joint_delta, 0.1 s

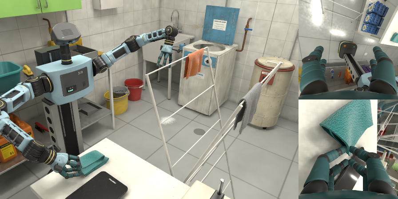R joints 96 70 -110 77 138 -52 -69, 577 -347 899, 39 59 -71, 40 58 71, 1, tips 19 -9 129, 19 8 129, -19 6 129, -19 -6 129. L joints 143 56 -129 54 -52 112 -78, 468 449 1155, 3 -33 -94, 22 -92 33, 112, tips 19 66 131, 19 -66 131, -19 -66 131, -19 66 131. Torso joints 632. Camera 1311 -775 1701, -54 69 -48, 78 63 2

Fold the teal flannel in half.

R496488503484504498497499t500504499i500491496m500494497r500507497
